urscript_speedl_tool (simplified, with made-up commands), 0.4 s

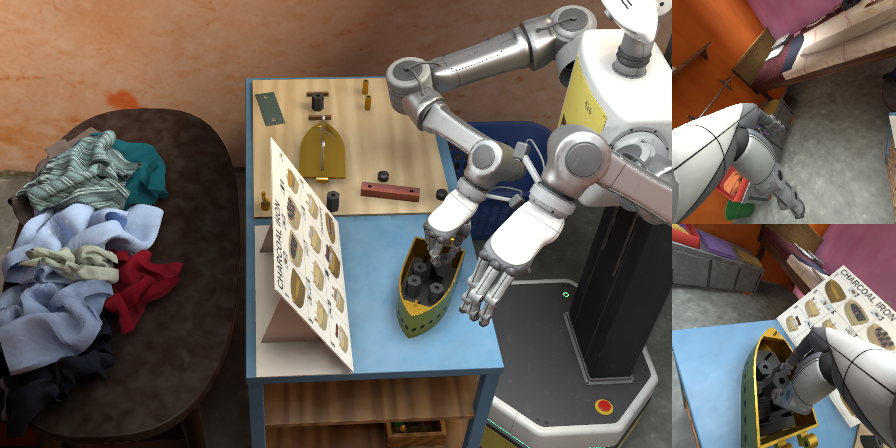R 271 1337 1241, 1 100 0, -81 0 -59, 12, tips 15 31 134, 16 69 135, 7 49 68, -11 47 60. L 272 980 853, 0 100 0, 72 0 70, 104, tips 9 10 133, 25 -112 135, 7 -113 135, -11 -113 131. Base. Camera 1446, 2 71 71, 100 -3 0

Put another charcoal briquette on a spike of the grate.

right: speedl(in_tool([-0.003, 0.000, 0.011, -0.03, -0.04, -0.02]), a=5)
right: rq_move(255)
right: set_thumb([0.000, 0.000, 0.000])
right: set_index([0.000, 0.000, 0.000])
right: set_middle([0.000, 0.000, 0.000])
right: set_ring([0.000, 0.000, 0.000])
left: speedl(in_tool([0.000, 0.000, 0.000, 0.00, 0.00, 0.00]), a=5)
left: rq_move(0)
left: set_thumb([0.000, 0.000, 0.000])
left: set_index([0.000, 0.000, 0.000])
left: set_middle([0.000, 0.000, 0.000])
left: set_ring([0.000, 0.000, 0.000])
set_base([0.000, 0.000, 0.000])
